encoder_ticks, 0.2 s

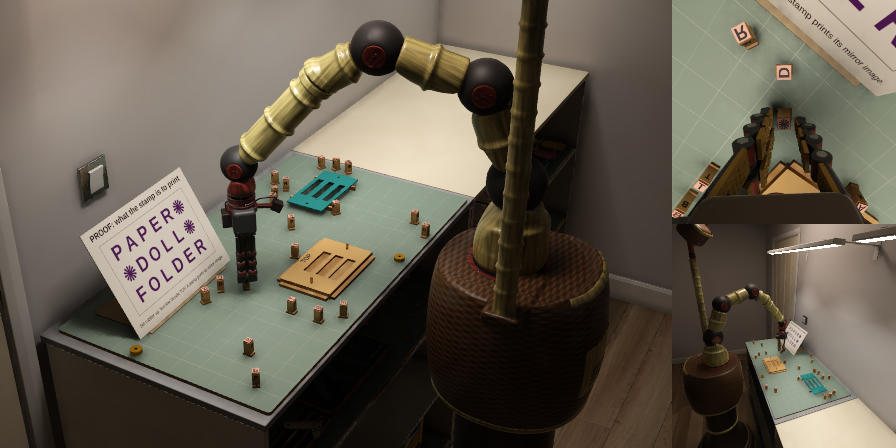R joints -19 21 42 77 0 41 -23, 601 193 970, -1 0 -100, 66 -75 0, 26. Torso joints 329. Base. Camera -510 1759 2228, 42 -75 -51, -87 -49 0
1836,2285,2520,2921,2049,2515,1785,26,329,0,0,2048

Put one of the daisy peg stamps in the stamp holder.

1836,2290,2525,2921,2049,2503,1786,26,329,0,0,2048
